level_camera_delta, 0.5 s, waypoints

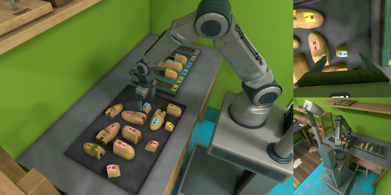R -3 739 711, 0 100 0, 56 0 83, 101. Base. Camera 802, 0 71 71, 100 0 0

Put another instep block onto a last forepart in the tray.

R499511499500500500453 B500500500
